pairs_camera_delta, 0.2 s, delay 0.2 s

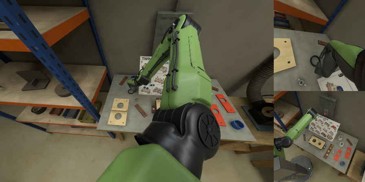R -37 -9 754, 0 62 78, -62 -61 49, 7, tips 18 31 106, 18 63 108, 6 43 74, -10 40 66. Base. Head -49 52. Camera 633, 0 -62 -78

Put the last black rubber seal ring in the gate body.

position x=+0 y=+9 z=+11 rotation rx=-0.1 ry=+0.1 rz=+0.0 grip=-1 thumb thumb_x=+0 thumb_y=+0 thumb_z=+0 index index_x=+0 index_y=+0 index_z=+0 middle middle_x=+0 middle_y=+0 middle_z=+0 ring ring_x=+0 ring_y=+0 ring_z=+0 | base forward=+0 left=+0 turn_left=+0.0
